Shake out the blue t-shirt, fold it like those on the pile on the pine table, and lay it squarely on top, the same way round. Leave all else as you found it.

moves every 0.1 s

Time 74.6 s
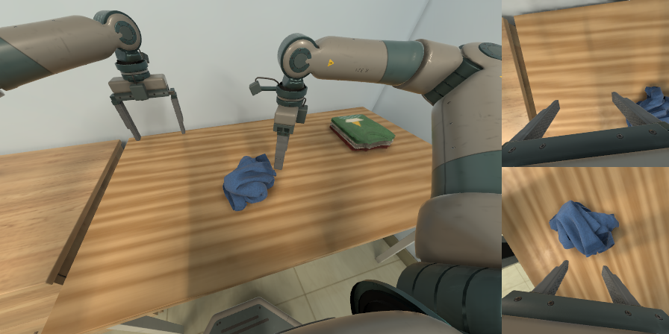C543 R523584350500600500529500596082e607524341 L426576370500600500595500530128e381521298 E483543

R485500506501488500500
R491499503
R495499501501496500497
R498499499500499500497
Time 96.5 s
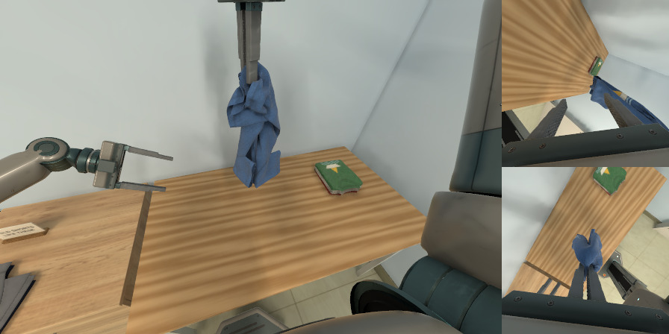C543 R499529354500600500562500422007e578477323 L434598346587544520522427565091e343570253 E483543

R502494500500525500500 L513508486500494484500
R502494500500525500500 L514508485499494484500
R502494500501524500500 L514508486499494485496
R502494500501524500500e494491492 L514508486499493485500
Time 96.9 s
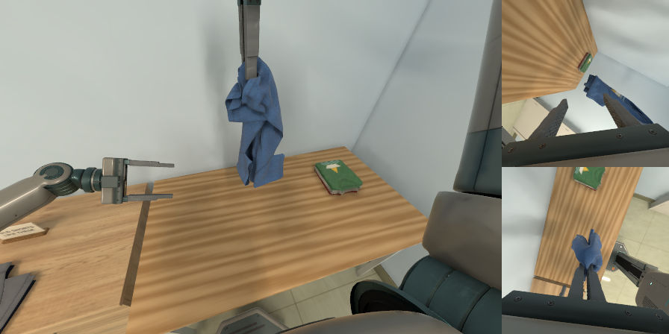C543 R499527354500600500538500408007e577474321 L438601341592529527504426567087e342579245 E483543

R502494500501524500500e494491492 L514508486499493485500e504534478
R502493500500525500500e493491491 L514507486499493484500e507540476
R502493501500525500500e493492492 L515507485499493484496e511545476
R501494501500525500500e493492492 L514507486500493484500e514546476
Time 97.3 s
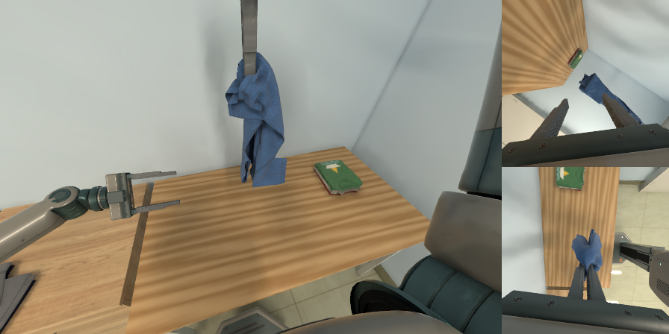C543 R499526354501600500511500401007e575471318 L442604337593513534486427567083e343590237 E483543

R502494501501524500500e494492493 L514506487500493485500e516547475
R502494500501524500500e494493493 L514506487500494485500e520549475
R502494500501524501500e494494493 L515505488500494484496e523550475
R502494500500525501500e495497497 L514504488500494484500e527551475
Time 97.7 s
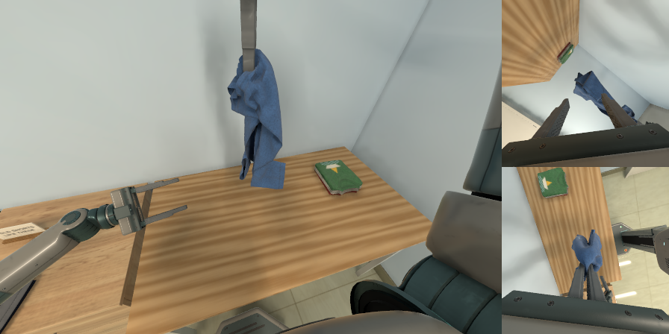C543 R499524355501600501484501401007e574469315 L446607333591497541469432566079e349605228 E483543

R502493501500525500500e496501502 L514504489499493484500e531551474
R502494501500525500500 L513503489499493485500e535551473
R502494501500525500500 L514504490499493485496e539552472
R502494500500524500500 L514503490500493485500e544551473
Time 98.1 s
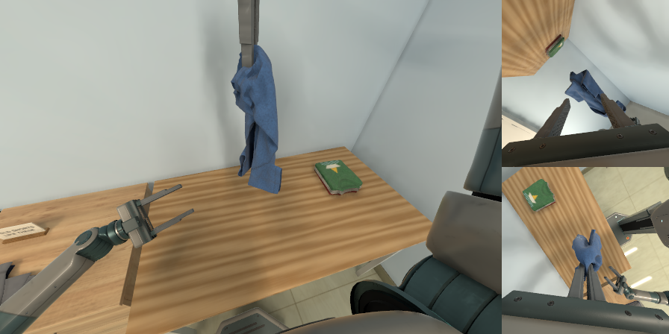C543 R499522356500600500457500410007e573468314 L450608330586482548452439563075e359622219 E483543

R502493499500524500500e495497497 L514503490500493484500e549550473
R501493500501524500500e495498499 L515503490500493484500e553548473
R501494500501525500500e496500502 L515503491499493484496e558547473
R502494501500525500500 L516503492499493485500e562545474
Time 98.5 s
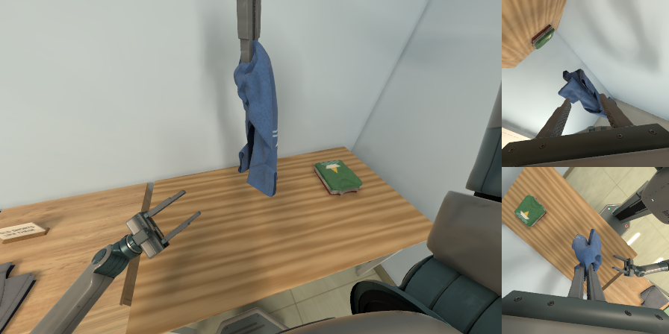C543 R499521356500600500437501423007e572467313 L454609328579469553439448560071e375637210 E483543

R502494501500525500500e496500501 L516503492499493485500e567541474
R502494501500524500500e495499500 L517503492500493485500e571538475
R501494500500524500500e496500502 L517502492500493484496e574533476
R501494500500524500500e496500500 L517502492499493484500e572527478
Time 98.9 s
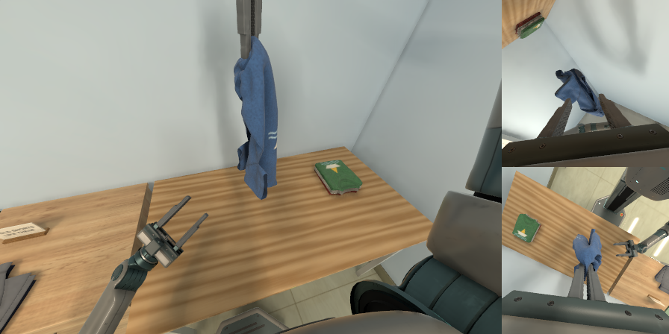C543 R499519357500600500418500443007e571467313 L459611325568457559427460555067e397650201 E483543

R501494500500525500500e496500501 L517502492499493484500
R501494500500525500500e496499500 L517502492499493485500
R501493500500525500500e496500501 L517502493500493485496e569513482
R501493500500525500500e496500500 L518502493500494485500e571510484
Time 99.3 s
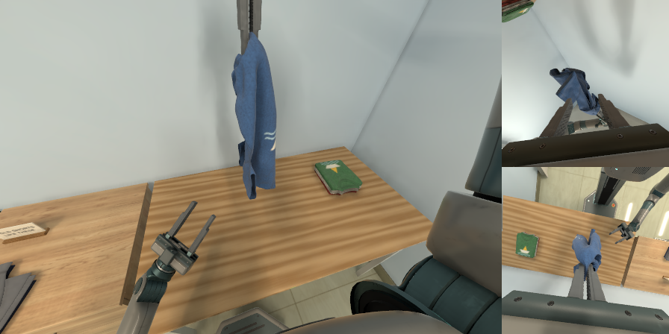C543 R499518357500600500405500468007e570466313 L464612323555447565417474549063e419656194 E483543

R501494500501524500500e496501501 L518502494500494485500
R500494500501524500500e495499499 L518502494499494485500e575502486
R500494500500524500500 L517502494499493485497e577497487
R500494500500521500500 L515501494499494487500e567494489
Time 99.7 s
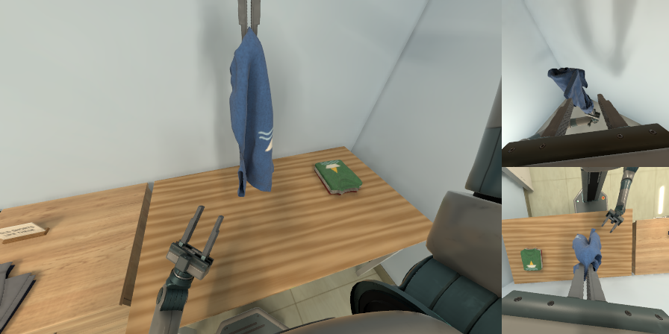C543 R499515358500600501400500499007e569466312 L470613321538438569410491542060e444657189 E483543

R500496499500516500500e497500501 L512501495500495490500
hold
R499499499500504500500 L502499498500499497500
L500499499
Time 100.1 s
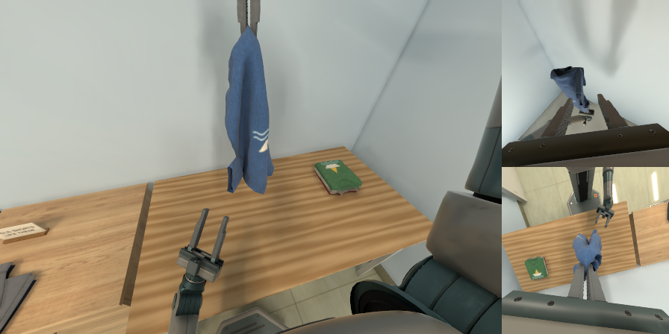C543 R499515358500600500401500513007e568466312 L473613320530436571408499538060e456656188 E483543

hold
hold
R500498497
hold
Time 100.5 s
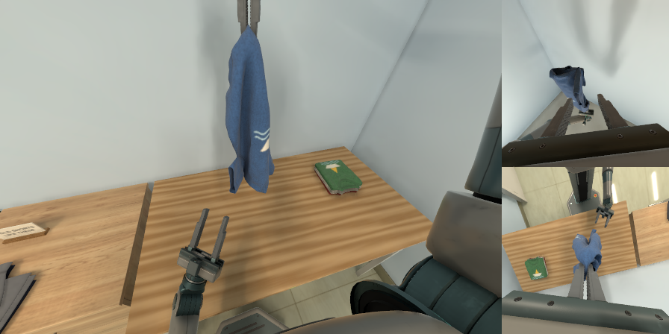C543 R499515358500600500401500513007e568466312 L473613320529436571408500538060e456656187 E483543

hold
L500499498
R499499498
hold
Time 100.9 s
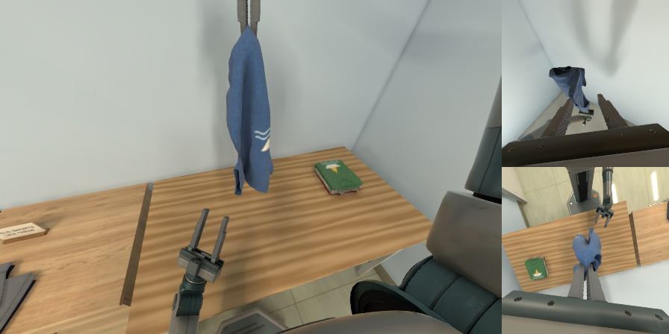C543 R499515358500600500401500513007e568466312 L473613320529436571408500538060e456656187 E483543

R500498497
hold
hold
hold
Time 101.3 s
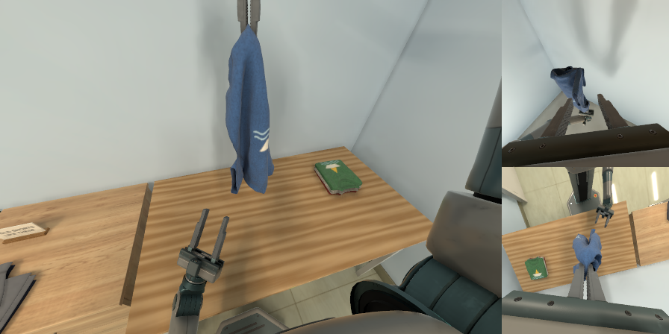C543 R499514358500600500401500513007e568466312 L474613320529436571408500538060e456656187 E483543

hold
hold
hold
hold
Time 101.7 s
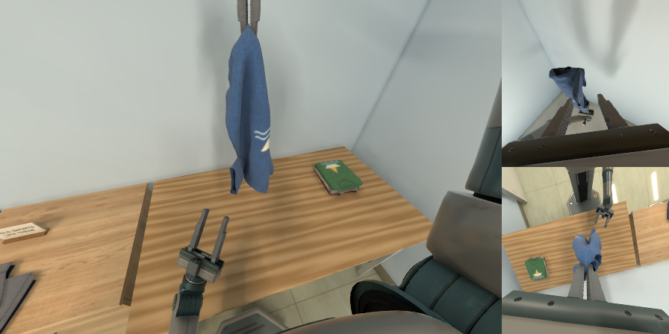C543 R499514358500600500401500513007e568466312 L474613320529436571408500538060e456656187 E483543

hold
hold
hold
hold
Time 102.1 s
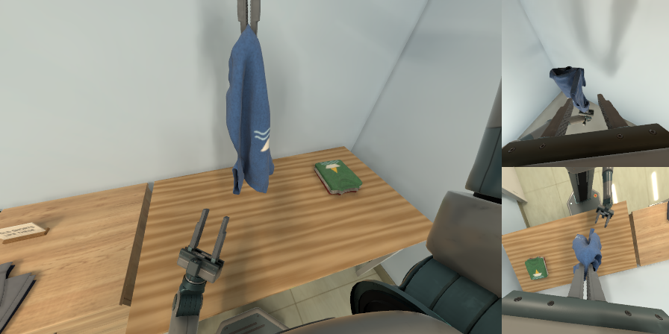C543 R499514358500600500401500513007e568466312 L473613320529436571408500538060e456656187 E483543

hold
hold
hold
hold
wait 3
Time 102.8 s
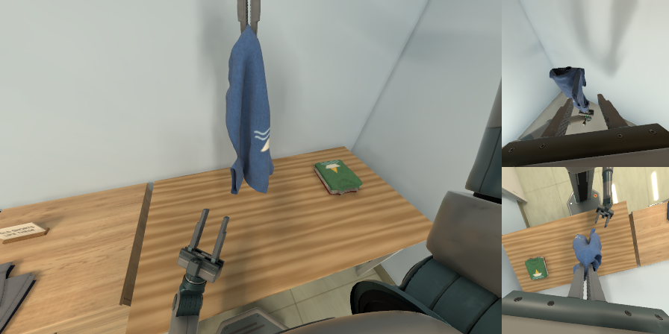C543 R499514358500600500401500513007e568466312 L474613320529436571408500538060e456656187 E483543

L505499505501500500500
L510498513503500499497
L518498524504501498500
L523498531505501498500
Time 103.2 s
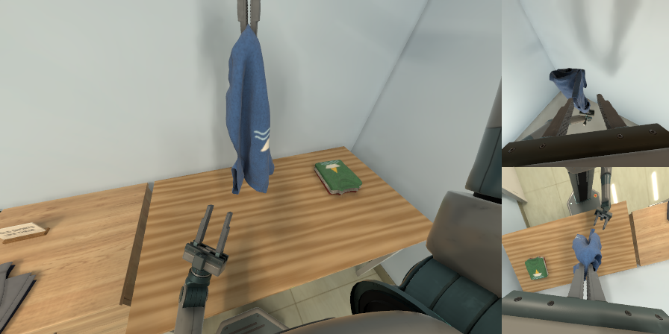C543 R499514358500600500401500513007e568466312 L476613323529434569408500539057e459657192 E483543

L525497535506501498500e517505547
L524497533506501498500e507505546
L516497523505501498500e493505534
L508498511502501499497e483505519
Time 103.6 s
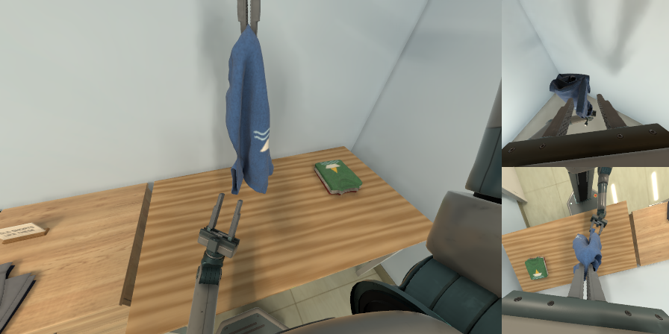C543 R499514358500600500401500513007e568466311 L484612335528428564408500540057e463658206 E483543

L502499503e478505508
L503499505501500500500
L508497514504500499500
L512495522505500498500
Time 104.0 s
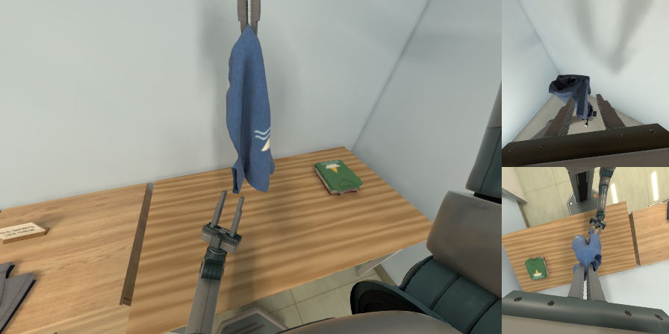C543 R499514358500600500401500513007e569465312 L486612338527426562408500540054e459659210 E483543

R500500500 L512491526e503500536
L510482525502500499497e495500533
L508471523e488501530
L505467518
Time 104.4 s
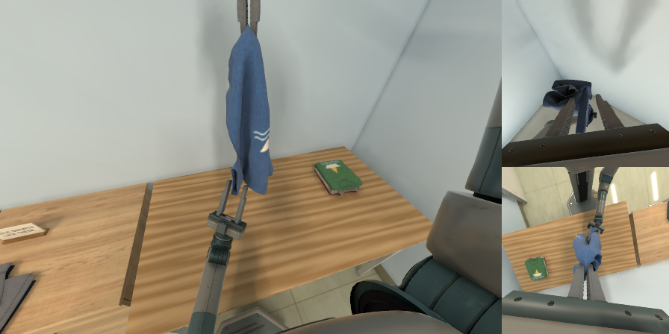C543 R499515358500600500401500513007e568465311 L489606346526424560408500540051e459659220 E483543

L503469512
L501479507
L500488503
hold
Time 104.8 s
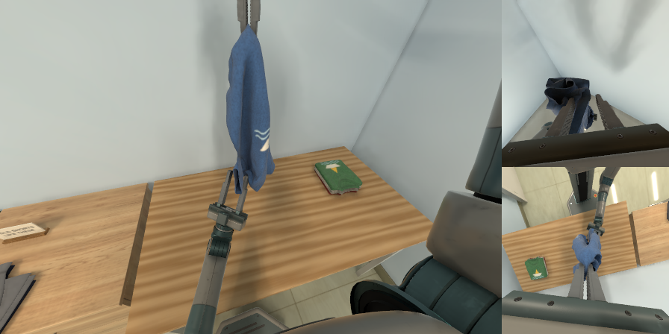C543 R499514358500600500401500513007e568465312 L490599349526425560408500540051e458659225 E483543

hold
hold
hold
hold
